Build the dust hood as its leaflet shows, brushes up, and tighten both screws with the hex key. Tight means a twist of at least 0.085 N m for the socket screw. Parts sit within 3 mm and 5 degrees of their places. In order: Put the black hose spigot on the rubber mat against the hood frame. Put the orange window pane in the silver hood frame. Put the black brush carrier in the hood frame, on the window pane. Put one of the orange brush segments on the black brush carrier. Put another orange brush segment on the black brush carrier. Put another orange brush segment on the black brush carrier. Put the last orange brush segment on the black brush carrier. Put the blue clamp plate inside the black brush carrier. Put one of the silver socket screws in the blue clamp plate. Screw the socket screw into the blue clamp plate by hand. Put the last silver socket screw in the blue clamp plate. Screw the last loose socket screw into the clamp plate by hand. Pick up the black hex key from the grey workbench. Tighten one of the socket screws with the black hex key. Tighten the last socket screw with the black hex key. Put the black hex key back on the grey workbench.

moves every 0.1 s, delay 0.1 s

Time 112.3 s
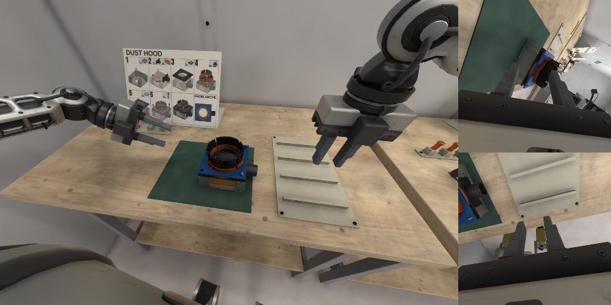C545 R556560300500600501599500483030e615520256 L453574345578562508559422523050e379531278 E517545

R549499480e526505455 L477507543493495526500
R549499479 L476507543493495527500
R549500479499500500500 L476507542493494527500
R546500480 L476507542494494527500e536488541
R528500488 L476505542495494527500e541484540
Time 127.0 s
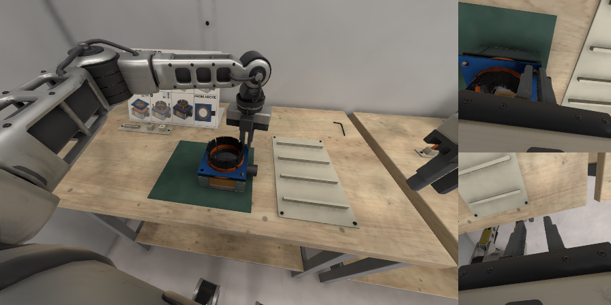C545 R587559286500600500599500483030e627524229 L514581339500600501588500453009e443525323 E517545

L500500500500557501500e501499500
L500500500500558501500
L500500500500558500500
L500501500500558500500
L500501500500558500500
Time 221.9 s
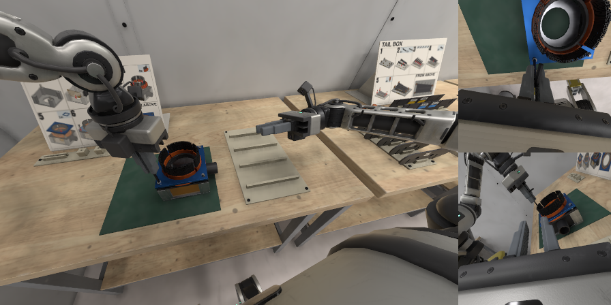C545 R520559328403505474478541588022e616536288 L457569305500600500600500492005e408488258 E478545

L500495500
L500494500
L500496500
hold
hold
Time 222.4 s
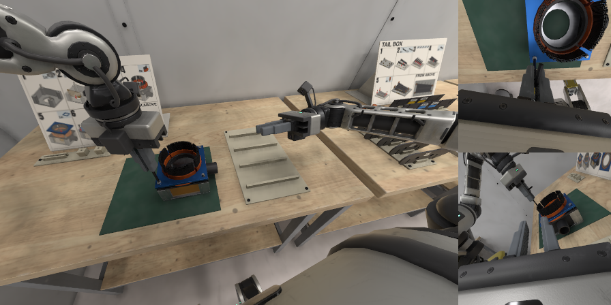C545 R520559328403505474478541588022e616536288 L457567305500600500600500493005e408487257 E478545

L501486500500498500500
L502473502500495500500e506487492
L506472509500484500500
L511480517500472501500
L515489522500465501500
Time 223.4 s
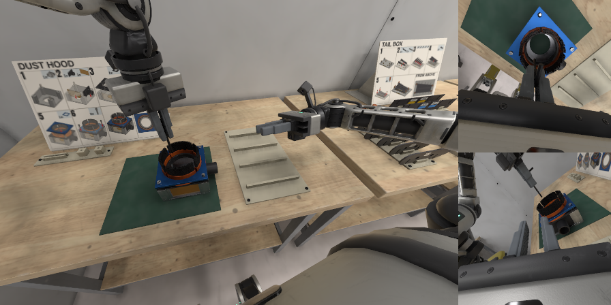C545 R520559328403505474478541588022e616536288 L467555320500600499566501575005e429481264 E478545

L516501524501460500500
L516500524500460500500e523512516
L516500524500460500500e515520519
L514503524501462500500e513524519
L511513518501471500500e508524516
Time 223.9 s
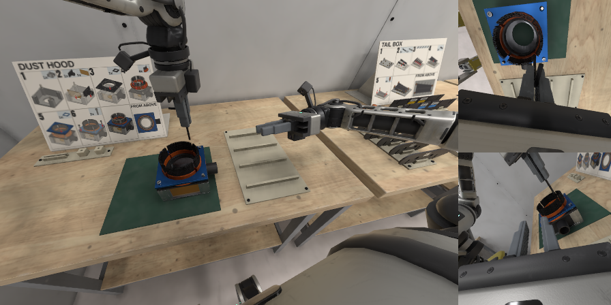C545 R520559328403505474478541588022e616536288 L476556333500600500497500600005e440490273 E478545

L507520511500481500500e504520512
L503514505500491500500
L500505502
L500500500
hold
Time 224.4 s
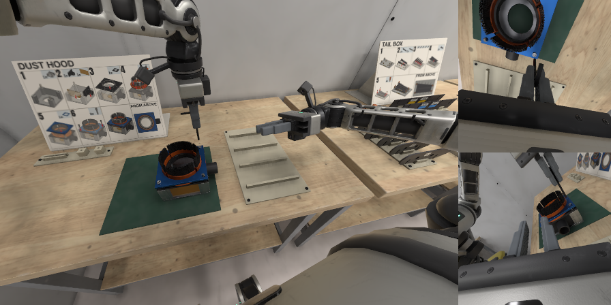C545 R520559328403505474478541588022e616536288 L478562338500600500473500596005e442495277 E478545

L500501500
L499507500
L499513499
L500514499
L501512500
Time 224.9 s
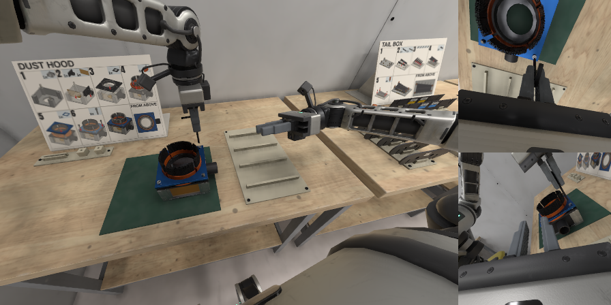C545 R520559328403505474478541588022e616536288 L478565337500600500473500596005e441496277 E478545

L501507500
L500503500
hold
hold
L500500500500501500500
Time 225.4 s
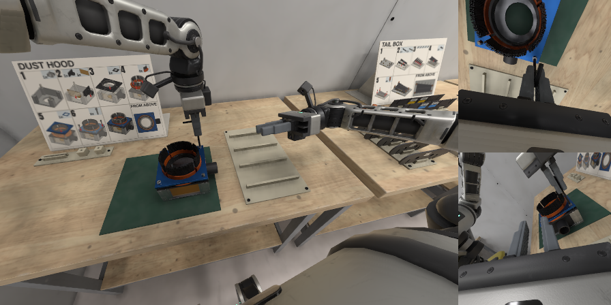C545 R520559328403505474478541588022e616536288 L479568337500600500473500596005e441497278 E478545

L500500499500507500500
L500501499500514500500
L500503500500518500500
L501503500500519500500
L501503500500519500500
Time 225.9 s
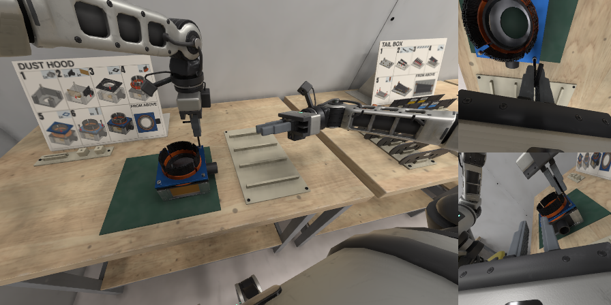C545 R520559328403505474478541588022e616536288 L478568337500600500497500600005e440498278 E478545

L501503500500518500500
L500503501500518500500
L500503501500519499500
L499502500500519499500
L500502499500518500500
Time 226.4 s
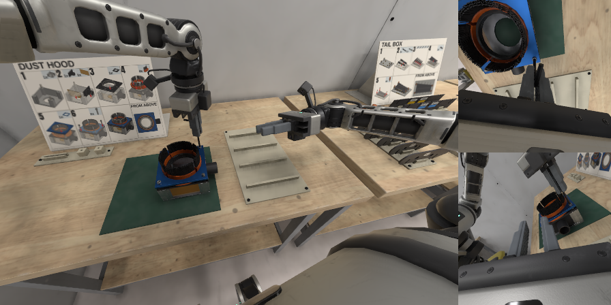C545 R520559328403505474478541588022e616536288 L478568337500600500532500595005e438500279 E478545

L501503499500518500500
L501502499500519500500
L501502500500519500500
L501502501500518500500
L500502501500518500500
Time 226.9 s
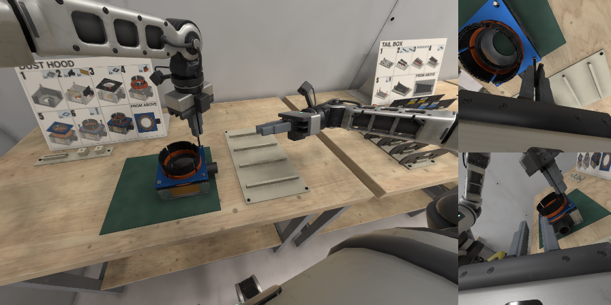C545 R520559328403505474478541588022e616536288 L478569337499600501562500578005e437501279 E478545

L500502501500518500500
L499501500500518500500
L499501499500518500500
L500501499500519500500
L500500500500495500500
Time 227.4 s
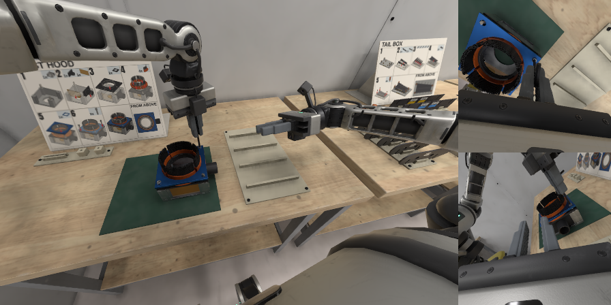C545 R520559328403505474478541588022e616536288 L478569337500600501583500556005e436503280 E478545

hold
hold
hold
hold
L500500500500502500500
L500500500500505500500
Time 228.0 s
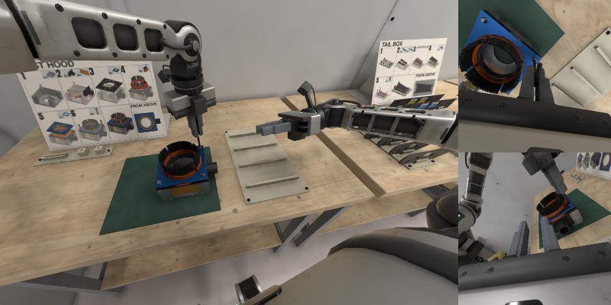C545 R520559328403505474478541588022e616536288 L478569337500600501579500562005e436503280 E478545

hold
hold
L500500500499501500500
hold
hold
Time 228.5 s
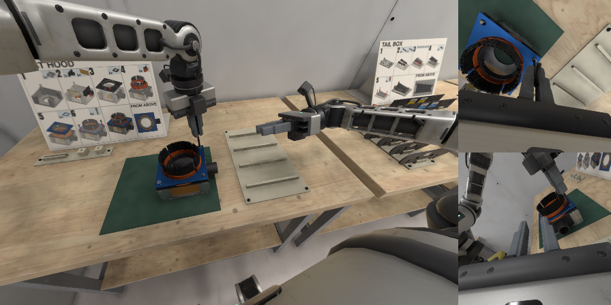C545 R520559328403505474478541588022e616536288 L478569337500600501580500559005e436503280 E478545

L500500500500495500500
L500500500499488500500
L500500500499485500500
L499500500500485500500
L500499500501490500500
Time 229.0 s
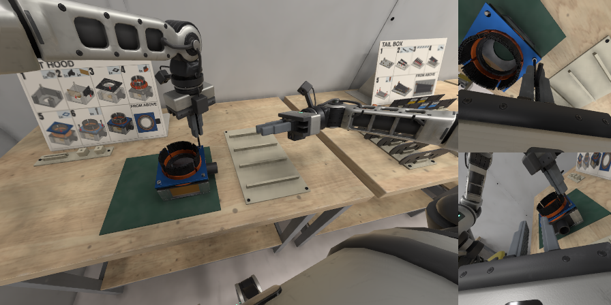C545 R520559328403505474478541588022e616536288 L478569337500600500567500574005e437502280 E478545

L500497500501495500500
L499494500
L499493500
hold
L500499500
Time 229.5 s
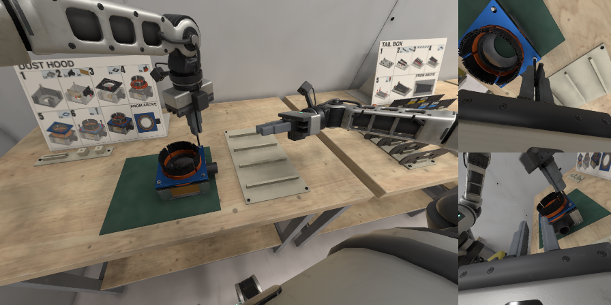C545 R520559328403505474478541588022e616536288 L478567337500600501564499577005e436501279 E478545

hold
hold
L502485499499505499500
L504472498499513498500
L507477497499525496500
L509491497499536493500
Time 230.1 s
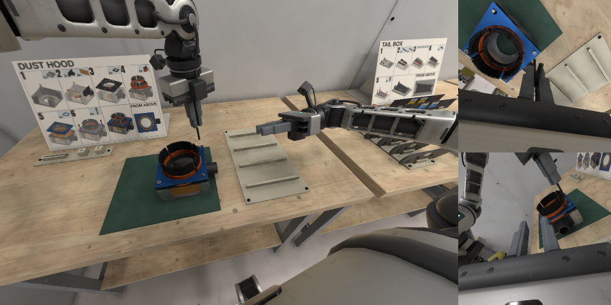C545 R520559328403505474478541588022e616536288 L480559337503600499578498562005e436499278 E478545

L510499497500542491500
L511500496502543491500
L511499495503542491500
L511499495504542490500
L511499496505542490500
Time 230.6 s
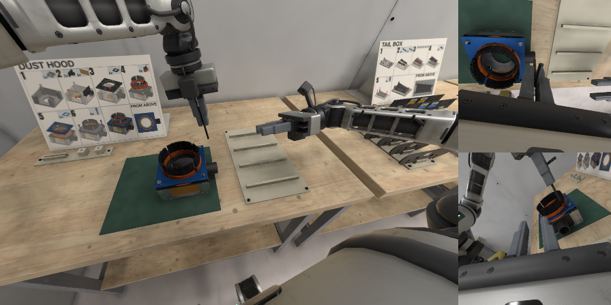C545 R520559328403505474478541588022e616536288 L486558334518598494598482488005e432506280 E478545

L511499496506541489500
L510499496508541489500
L510500495509541489500e495509502
L511499495510540488500
L511498496511540487500
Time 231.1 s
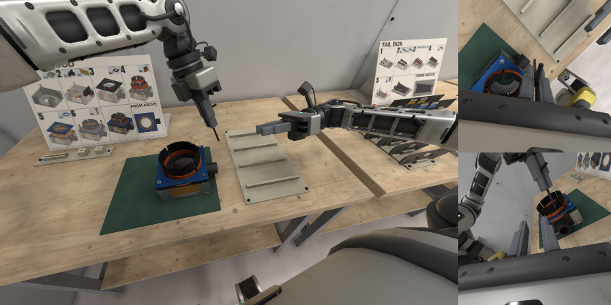C545 R520559328403505474478541588022e616536288 L491558332530595490561472426005e430511281 E478545

L510498496512540487500
L510498496513539487500
L511499496515538487500
L511499496516538486500
L510499495517537486500
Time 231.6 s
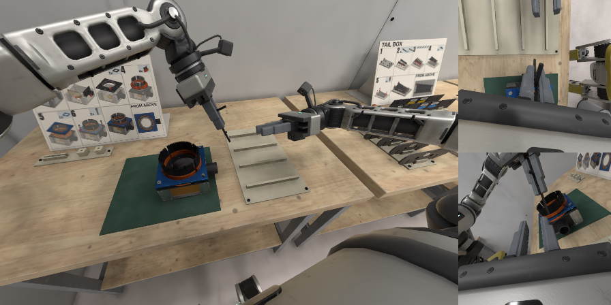C545 R520559328403505474478541588022e616536288 L497557329546588484481492402005e428520283 E478545

L510499495518536486500
L510498496519536485500
L510498496520536485500
L510498496521535484500
L509498496520531485500
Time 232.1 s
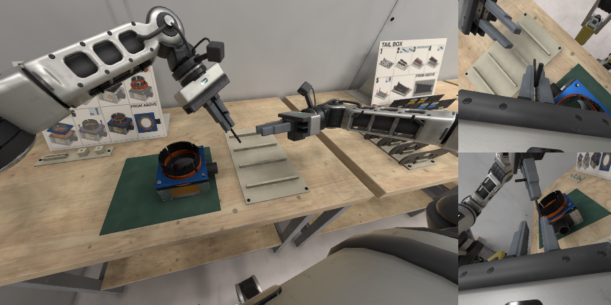C545 R520559328403505474478541588022e616536288 L503556327558579480429537440005e427528283 E478545

L506499497513519491500
L502500499505507497500
hold
hold
R489500497
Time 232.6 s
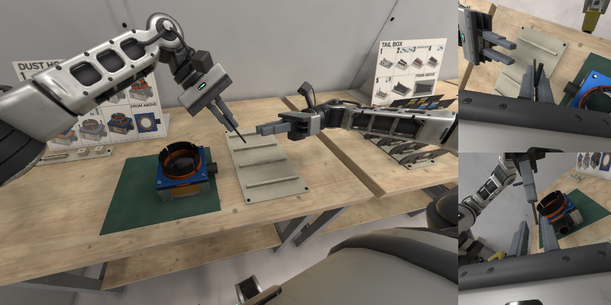C545 R520559328403505474478541588022e616536288 L504556326561577479424549458005e427530283 E478545

R478501494
R475500493
R478500494
R483500496
R489500498
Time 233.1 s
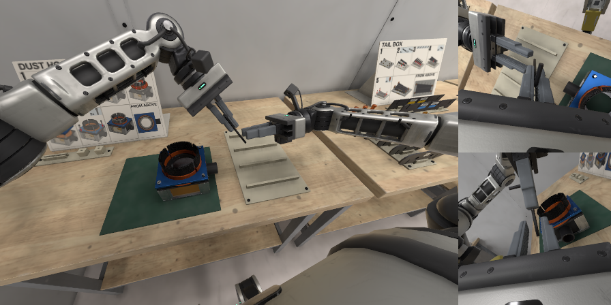C545 R509559325404505474478542588022e613540292 L504556326561577479424549458005e427530283 E478545

R494500498
R498500499
hold
R500500501501500500478
hold
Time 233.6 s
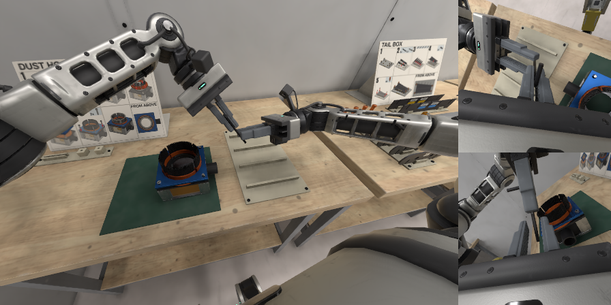C545 R507559325404505474478541589005e613541293 L504556326561577479424549458005e427530283 E478545

R500500500
hold
hold
hold
L500500500500500500519
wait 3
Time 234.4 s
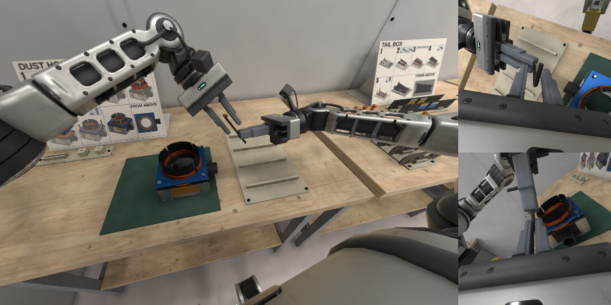C545 R507559325404505474478541589005e613541293 L504556326561577479424549458024e427530283 E478545

L495493502
L485481505
L478472508
L476469509
L482476507
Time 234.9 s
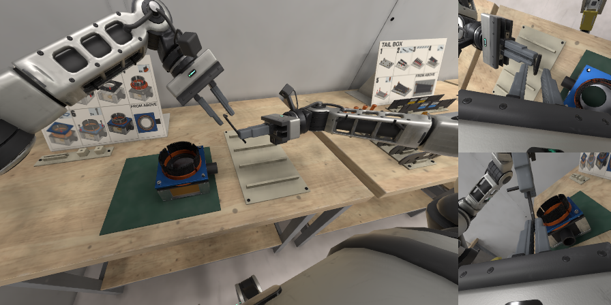C545 R507559325404505474478541589005e613541293 L497547329561577479424549458024e426525283 E478545

L491489503
hold
hold
hold
R512508519496503489500
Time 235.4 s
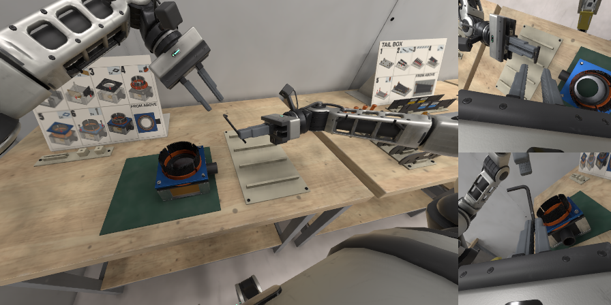C545 R507559325404505474478541589005e613541293 L494542330561577479424549458024e426523282 E478545

R523516539492507477500
R529519546491509473500
R529519546492511473500
R529519545493513474500
R528519544494515475500
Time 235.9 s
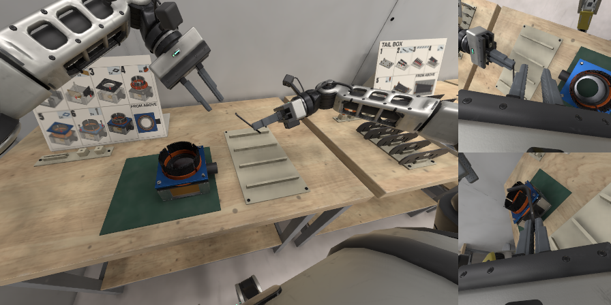C545 R522569348412545487516555582005e611539296 L494542330561577479424549458024e426523282 E478545

R529519545495517476500
R530519546496518477500
R530519547497520478500
R530518548499521479500
R530517548500522480500
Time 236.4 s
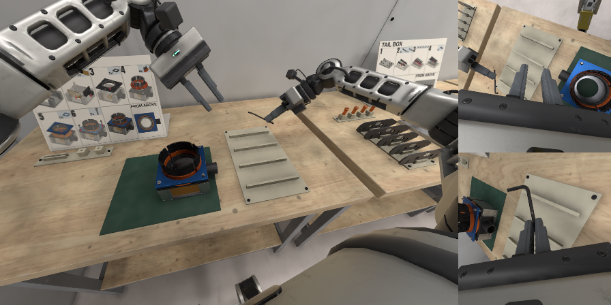C545 R539579373438578509564544563005e605538304 L494542330561577479424549458024e426523282 E478545

R530516548502523481500
R530515548504523482500e483496515
R531514548505524484500e481496516
R531514547507524485500e480499515
R531515547509524486500e477500517
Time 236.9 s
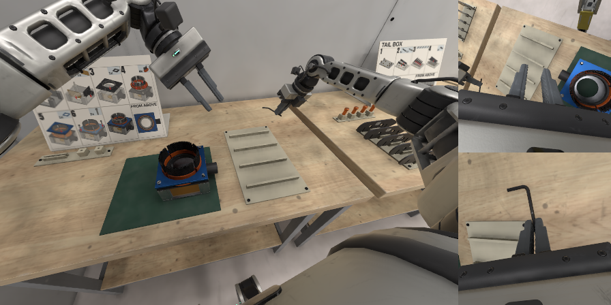C545 R556587399475591534595516528005e594537313 L494542330561577479424549458024e426523282 E478545

R530516546510523487500
R526516542511520489500
R515521526508513493500
R505525510
R500517502
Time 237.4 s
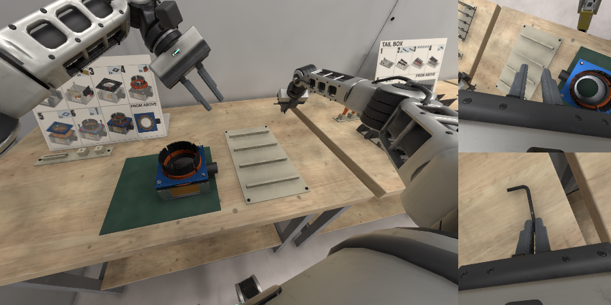C545 R567597416502587550600498500005e583540319 L494542330561577479424549458024e426523282 E478545

R499507500
L500500500
hold
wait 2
R500501499
R500503499
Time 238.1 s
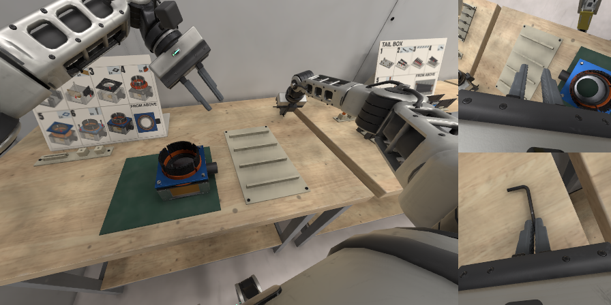C545 R567599416502587550600498500005e582541319 L494542330561577479424549458024e426523282 E478545

R501504500
R500505500
R500504500
R500500500
hold
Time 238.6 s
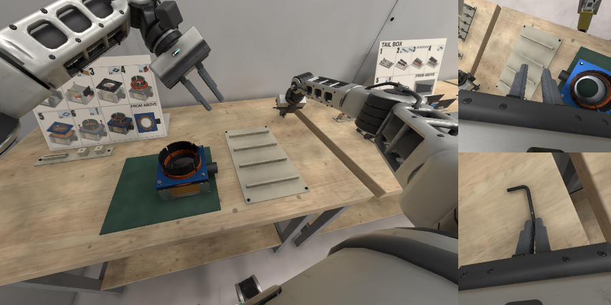C545 R567600416502587550600498500005e582541319 L494542330561577479424549458024e426523283 E478545

hold
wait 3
R500500500500500500514
R500500500500500500511
hold
hold
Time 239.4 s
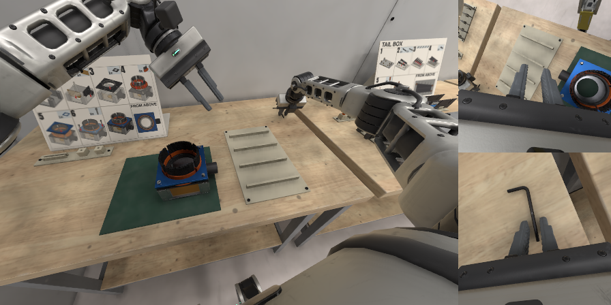C545 R567600416502587550600498500016e582541319 L494542330561577479424549458024e426523282 E478545

R499498499
R498486496
R497474490500500500540
R493472478500500500540
R489477466500500500540
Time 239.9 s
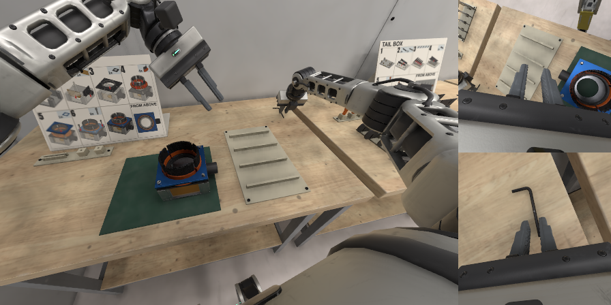C545 R566592413502587550600498500045e589537316 L494542330561577479424549458024e426523282 E478545

R487480460
R485482457
R484483455
R485483454
R486483455
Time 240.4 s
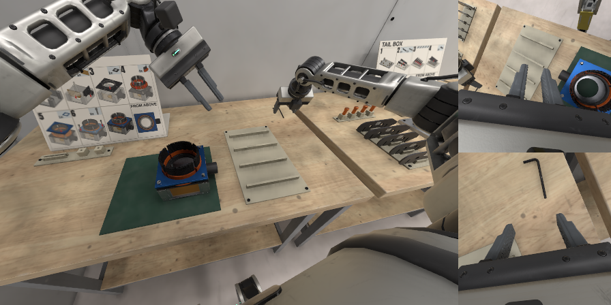C545 R559583393502586551600498500070e601534307 L494542330561577479424549458024e426523282 E478545

R486483455
R485484455
R485484456
R485483456
R486483456
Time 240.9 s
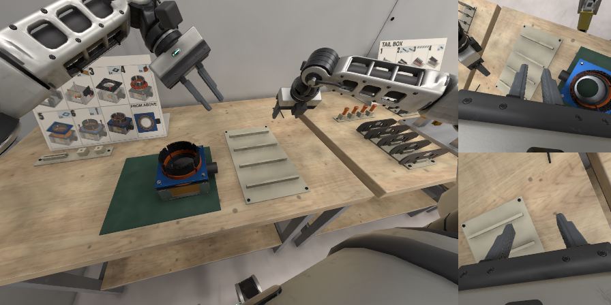C545 R551573368502586551600498500070e609531299 L494542330561577479424549458024e426523283 E478545

R486483456
R487483460
R492489475
hold
hold
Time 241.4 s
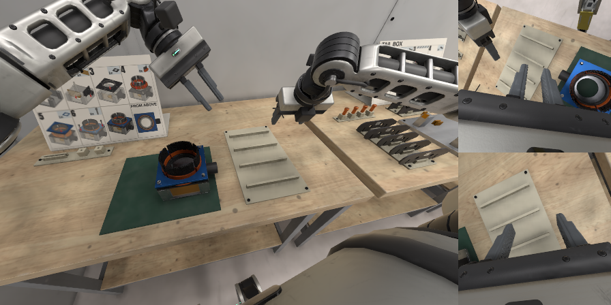C545 R544565347502586551600498500070e611530297 L494542330561577479424549458024e426523283 E478545

hold
hold
hold
hold
hold
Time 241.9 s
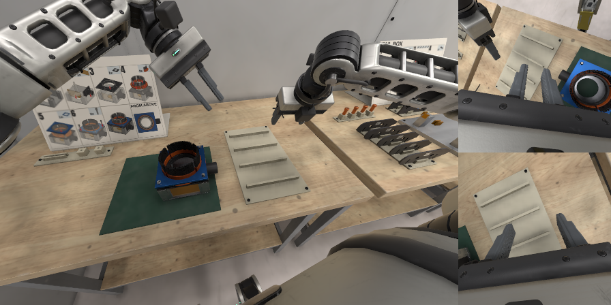C545 R544565347502587550600498500070e611530297 L494542330561577479424549458024e426523282 E478545

hold
hold
hold
hold
hold
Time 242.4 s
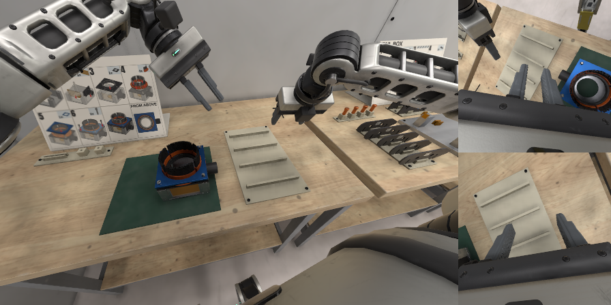C545 R544565347502587550600498500070e611530297 L494542330561577479424549458024e426523282 E478545

done
